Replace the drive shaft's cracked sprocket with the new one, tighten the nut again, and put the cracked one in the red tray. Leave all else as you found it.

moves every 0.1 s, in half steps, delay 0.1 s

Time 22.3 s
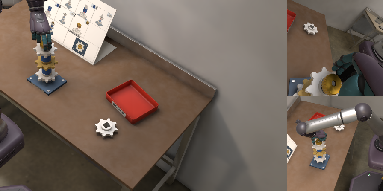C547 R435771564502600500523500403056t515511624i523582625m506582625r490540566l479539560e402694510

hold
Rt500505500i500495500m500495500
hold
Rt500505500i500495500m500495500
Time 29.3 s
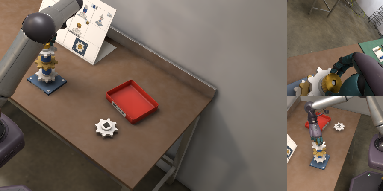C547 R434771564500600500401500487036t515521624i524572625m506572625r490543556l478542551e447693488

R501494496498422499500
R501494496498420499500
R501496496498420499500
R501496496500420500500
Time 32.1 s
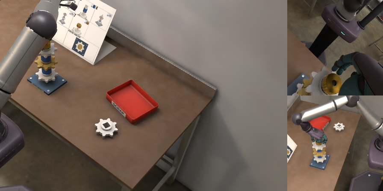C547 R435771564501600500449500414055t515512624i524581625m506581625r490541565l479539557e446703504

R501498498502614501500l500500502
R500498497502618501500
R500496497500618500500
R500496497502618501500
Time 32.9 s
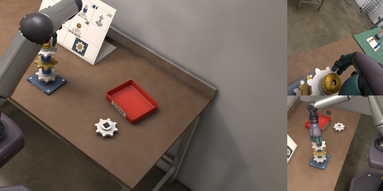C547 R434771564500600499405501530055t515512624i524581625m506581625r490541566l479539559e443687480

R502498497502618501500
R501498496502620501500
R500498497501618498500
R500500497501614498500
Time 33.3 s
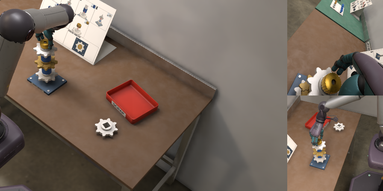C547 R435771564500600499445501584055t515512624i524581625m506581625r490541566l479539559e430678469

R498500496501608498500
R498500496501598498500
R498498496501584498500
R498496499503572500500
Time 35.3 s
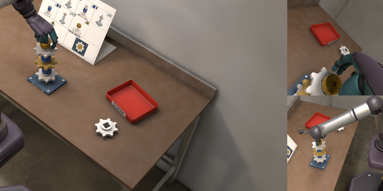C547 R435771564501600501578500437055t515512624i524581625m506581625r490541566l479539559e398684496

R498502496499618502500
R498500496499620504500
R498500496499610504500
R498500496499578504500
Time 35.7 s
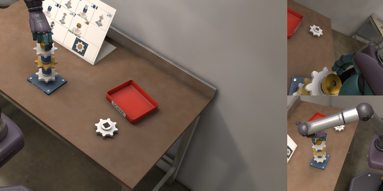C547 R435771564501600500524500403055t515512624i524581625m506581625r490541566l479539559e400693508

hold
hold
Rt500505500i500495500m501495500
hold
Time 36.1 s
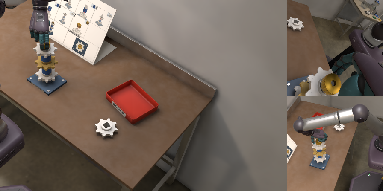C547 R434771564500600500513500401053t515513624i524581625m506580625r490541566l479539559e402695511

Rt500505500i500495500m500495500
Rt500504500i500495500m500495500
Rt500504500m500495500
Rt500504500i500496500m500495500
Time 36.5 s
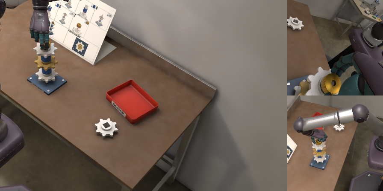C547 R434771564500600500513500401040t515518625i524573625m507573625r490541566l479539559e402695511

Rt500499500i500496500m500495500
Ri500496500m500499500
Rt500509499i500498500m500496499r500500499
Rt501523495i499493498m499491496r500500497l500500498
Rt503535490i498487496m499485494l501500497
Rt503534489i498485496m499484494r500500497
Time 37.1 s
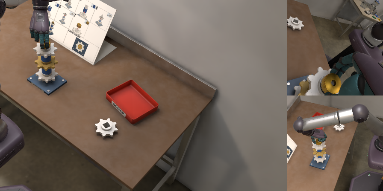C547 R434771564500600500513500401036t515520624i523572625m506570625r490541564l479539558e402695511

Rt503534489i498483496m500483494r500500497l501501497
Rr500500497
Rr500500497l500500498
Rr500500497l500500498
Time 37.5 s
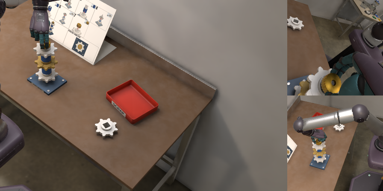C547 R434771564500600500513500401036t515520624i523571625m506570625r490541561l479540555e402695511

hold
Rr500501497l500501498
hold
R501498496500484500500
R502498497500458500500r499501499l500501499
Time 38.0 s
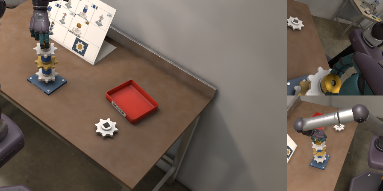C547 R434771564500600500515500401036t515520624i523571625m506570625r490541557l479541552e402694511

R502496497500434500500
R502496497500420500500
R502496497500416500500r500501499
R501496498501416498500
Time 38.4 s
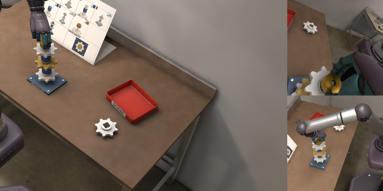C547 R435771564500600500547500412036t515520624i523571625m506570625r490542557l478541551e399690505

R501496498501416498500
R501496498501416498500
R501496498500414500500
R500496497500414500500
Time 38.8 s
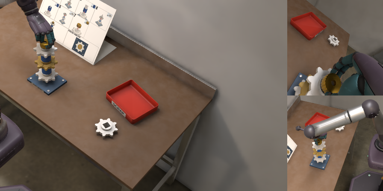C547 R435771564500600500583500444036t515520624i523571625m506570625r490543556l478541551e397684495

R500496497500416500500
R501496496501416498500
R501494496500416500500
R501494496500416500500
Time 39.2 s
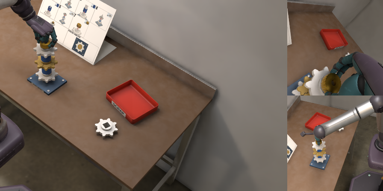C547 R435771564500600500600500496036t515520624i523571625m506570625r490543556l478541551e399678484

R500494497500416500500
R498494496503416500500
R499494494503416500500
R501494496502416501500
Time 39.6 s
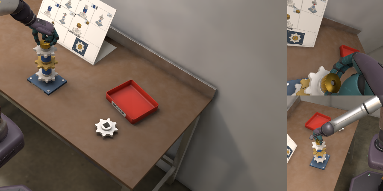C547 R435771564500600500592500538035t516521624i523572625m506570625r490543556l478541551e402674473

R500494497500416500500
R498494496502416501500
R499494494502432501500
R501494496
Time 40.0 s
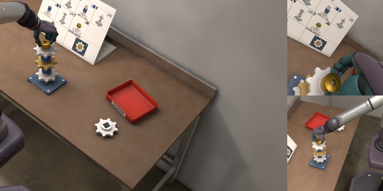C547 R435770564500600500560500580035t516521624i523572625m506571626r490543556l478541551e405673466

hold
hold
hold
hold
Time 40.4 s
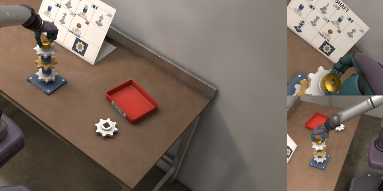C547 R435770564500600500554500584035t516521624i523572626m506571626r490543556l478541551e405673465

R498494496499480502500
R498496496499458502500t500533489i499482495
R498496496499442502500
R498494496502438501500
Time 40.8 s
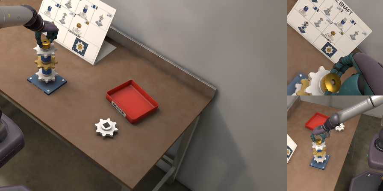C547 R435770564500600499538501593035t515522624i524572626m506571626r490543556l478541551e407673464

R498494496502434501500
R501494496500430503500
R501494496500424503500
R500494497500420503500
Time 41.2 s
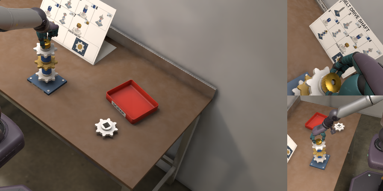C547 R435770564501600499499501600035t514522624i525572626m507572626r490543556l478541551e413673465

R500494497500418503500t504532489m499481493
R501494496499416504500
R499494494499416504500
R499492494499416504500
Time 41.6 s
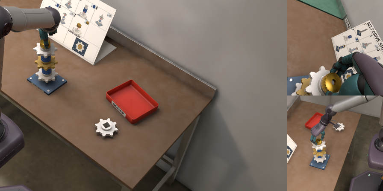C547 R435770564501600500459501591035t515522624i525572625m506571626r490543556l478541551e423676469

R499492494500418503500
R499492494499418502500
R499492494499418502500
R501492496498418503500
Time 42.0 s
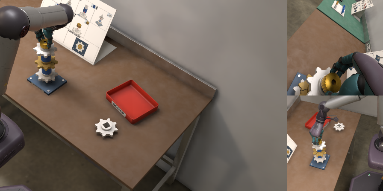C547 R434770564501600501422501563035t514522624i525572625m506571626r490543556l478541551e433680475

R501494496498418503500
R501494496498418503500
R499492494499418502500
R500492493499418502500
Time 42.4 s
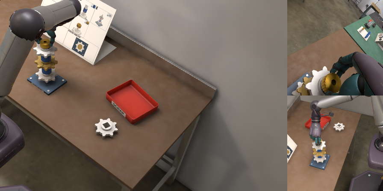C547 R434770564500600500401500514035t514521624i525572625m506571626r490543556l478541551e442687484

R499492494498418499500
R500492493498418499500
R502492494498418499500t505533489i497482495m500482493
R502492494499418502500
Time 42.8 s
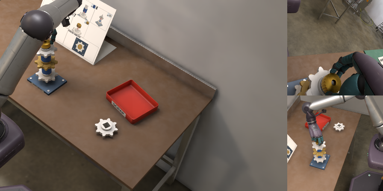C547 R434770564500600501405500467035t514521624i524572625m506571626r490543556l478541551e445694493

R501492496497418500500
R501494496498418499500
R501494496498418499500
R501494496500418500500
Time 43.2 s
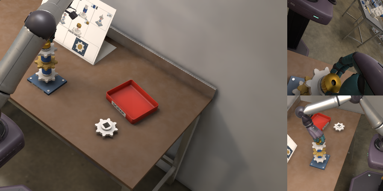C547 R434770564500600500431500428036t515521624i523572625m507571626r490543556l478541551e444700501

R504494495500422500500
R504494495500444500500
hold
hold
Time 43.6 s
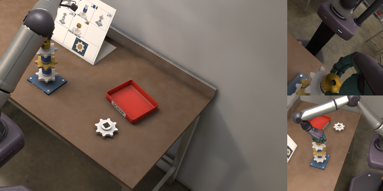C547 R434770564499600500460500408036t515521624i523572625m507571626r490543556l478541551e442702505

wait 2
R502496497
R504500495t503526493i498486496m499487495
Rt501509499i499495499m500495499
Rt500499500i500501500m500501500
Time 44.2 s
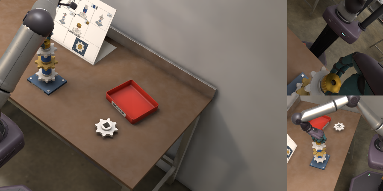C547 R434770564500600500462500408037t515520625i523572625m506571626r490543556l478541551e442702505

Rt500497500i500503500m501503500
Rt501496500i500505500m501505500
Rt501490499i500512500m500511499r500499502l500499501
Rt500493499i501507500m500511499r500498506l500498505
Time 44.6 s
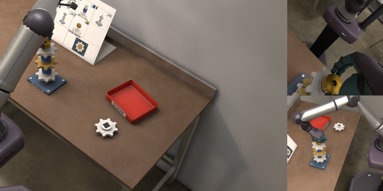C547 R435770564500600500461500408048t515515625i523578625m507577626r490542556l478541551e442702505

Rt500497500m500505500r500499504l500499504
R500498497500506500500i500499500r500499503l500499503
R500498497500538500500i500499500m500498500r500500502l501500502
R500498497500574500500t500501500
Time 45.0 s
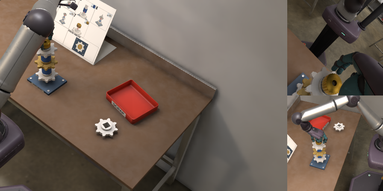C547 R435770564500600500456500410056t515512625i524582625m507582626r490541561l478539556e443702505

R500498497500602500500r500500502l501500502
R501496498500612500500r500500502l500500502
R501498498500616500500r500500502
R501498498502618501500r500500502l500500502
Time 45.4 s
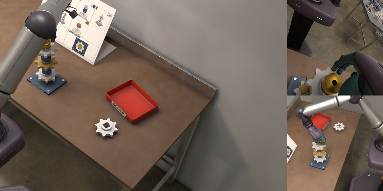C547 R435770564501600500413500450055t515512624i524581625m507582625r490541564l478539558e446697497

R500498497502620501500
R501498496502620501500
R501498496502618501500r500499501
R501498496502618501500
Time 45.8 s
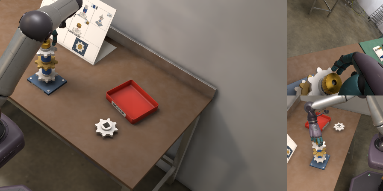C547 R434771564500600499401501516055t515512624i524581625m507582625r490541566l478539560e443688484

R500498497502618501500
R501500498502620501500
R501500498501618498500
R501498498501618498500
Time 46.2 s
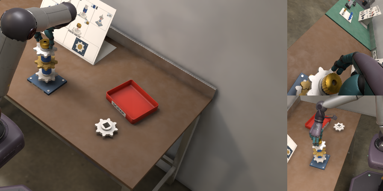C547 R435771564500600499433501575055t515512624i524581625m507582625r490540566l478539560e431679472

R500496497501612498500
R498496496503606500500
R498498496503594500500
R500498497501582498500
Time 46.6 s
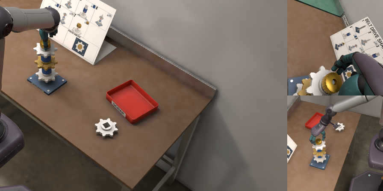C547 R435771564499600499489501599055t515512624i524581625m507582625r490540566l478539560e417674466

R500496497501572498500
R500496497501566498500
R500496497501566498500
R500498497501566498500
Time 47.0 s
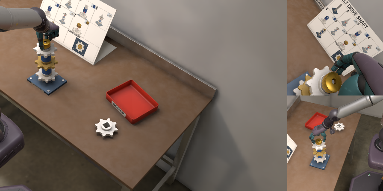C547 R435771564499600499533501594055t515512624i524581625m507582625r490540566l478539560e409673464

R500496500501566498500
R502496501501570498500
R503496500501582498500
R503496500501594498500
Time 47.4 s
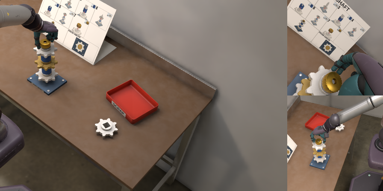C547 R435771564499600499564501577055t515512624i524581625m507582625r490540566l478539560e405673467

R501496498501606498500
R501496498501614498500
R501498498500618497500
R500498497500618497500
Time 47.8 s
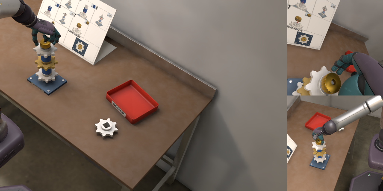C547 R435770564499600500597501525055t515512624i524581625m507582625r490540566l478539560e401675477

R500500497498618499500
R499500494500618500500
R499502494499618502500
R498502496499618502500
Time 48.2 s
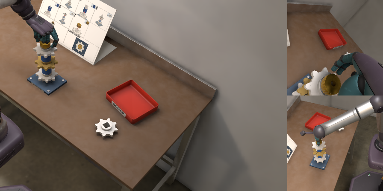C547 R435770564501600501587500451055t515512624i524581625m507582625r490540566l478539560e397682492

R498502496499618502500
R497502498499618502500
R497500498500618503500
R500500497499610504500
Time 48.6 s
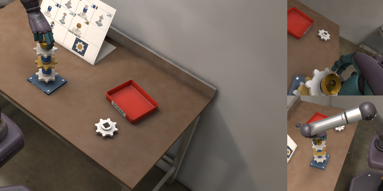C547 R435770564502600501538500407055t515512624i524581625m507582625r490540566l478539560e398691506

R500500497499576504500
R500500497499542504500
hold
Rt500505500i500495500m500495500
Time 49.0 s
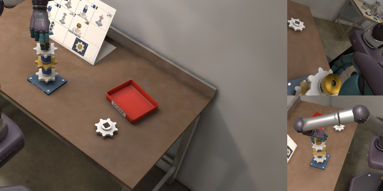C547 R434770564500600500513500401054t515512624i524581625m507581625r490540566l478539560e401695511

hold
Rt500505500i500495500m500495500
Rt500504500i500495500m500495500
Rt500504500i500495500m500495500
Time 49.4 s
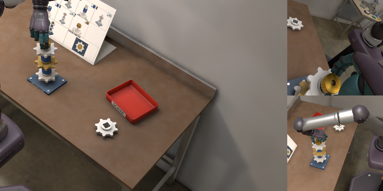C547 R434770564500600500512500401042t515518624i524574625m507575625r490540566l478539560e401695511

Rt500504500i500495500m500495500
Rt500499500i500495500m500495500
Rt500501500i500499500m500499500
Rt501515497i499493498m499494498r500500498l500500499
Rt502529493i498488497m499489496r500500497l501500497
Rt503535488i498483495m499485494
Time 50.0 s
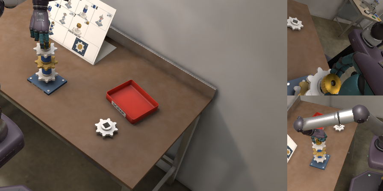C547 R434770564500600500512500401037t515519624i524572625m506571625r490540565l478539559e401695511

Rt503533489r500500497
Rt503534489i498481495m500484494r500500497l501500498
Rl500500498
Rr500500497l500500498
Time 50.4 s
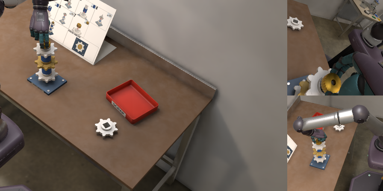C547 R434770564500600500512500401035t515521624i524571625m506570625r490540560l479540555e401695511

Rl500500498
Rr500501497l500501498
R501498496500482500500
R501498496500456500500r500501498l500501498
R500498497500432500500
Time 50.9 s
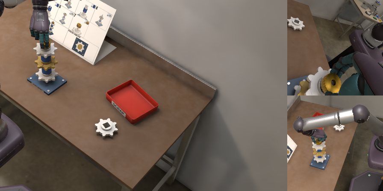C547 R434770564500600500521500402035t515521624i524571625m506570625r490541558l479541553e400694510

R500498497500420500500
R500498497500416500500r499501499l500501499
R501498496500416500500
R502498497501416498500
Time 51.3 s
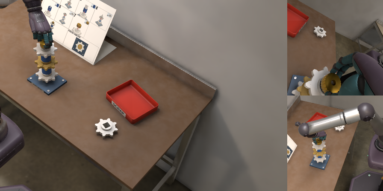C547 R434770564500600500563500422035t515521624i524571625m506570625r490541557l478542551e397688503

R501498498501416498500r500502499
R501498498501414498500
R502498497500414500500
R502496497500414500500
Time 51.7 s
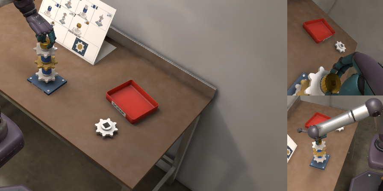C547 R435770564500600500592500461035t515521624i524571625m506570625r490543556l478542551e396682492

R501496496500416500500
R500496497501416498500
R500496497501416498500
R498496496501416498500
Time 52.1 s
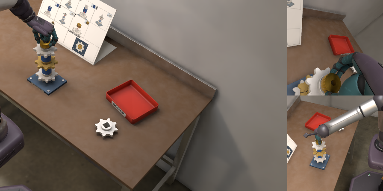C547 R435770564500600500599500515035t515521624i524571625m506570625r490543556l478542551e399677481

R498494496500416500500
R500494497500416500500
R500494497500416500500
R500494497502416501500
